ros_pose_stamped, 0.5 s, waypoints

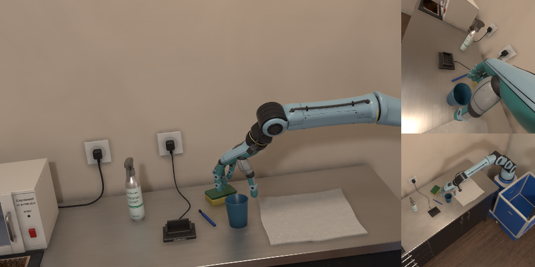R 279 864 123, 0 0 -100, 56 83 0, 95, tips 18 -1 148, 25 112 149, 5 112 149, -15 113 145, -32 105 130. Camera -1279 1008 921, 93 -3 -36, -7 -99 -10
pose: {position: {x: 0.2791, y: 0.8642, z: 0.1235}, orientation: {x: 0.296, y: 0.955, z: -0.001, w: 0.001}}
gripper: {position: 0.0951}
thumb: {thumb_x: 0.0179, thumb_y: -0.0011, thumb_z: 0.1484}
index: {index_x: 0.0249, index_y: 0.1117, index_z: 0.1494}
middle: {middle_x: 0.0048, middle_y: 0.1119, middle_z: 0.1490}
ring: {ring_x: -0.0149, ring_y: 0.1128, ring_z: 0.1447}
little: {little_x: -0.0320, little_y: 0.1048, little_z: 0.1303}

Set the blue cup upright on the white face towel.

pose: {position: {x: 0.2812, y: 0.8700, z: 0.0650}, orientation: {x: 0.296, y: 0.955, z: 0.003, w: 0.000}}
gripper: {position: 0.0582}
thumb: {thumb_x: 0.0178, thumb_y: 0.0175, thumb_z: 0.1484}
index: {index_x: 0.0249, index_y: 0.0912, index_z: 0.1494}
middle: {middle_x: 0.0048, middle_y: 0.0915, middle_z: 0.1491}
ring: {ring_x: -0.0148, ring_y: 0.0916, ring_z: 0.1446}
little: {little_x: -0.0329, little_y: 0.0924, little_z: 0.1301}
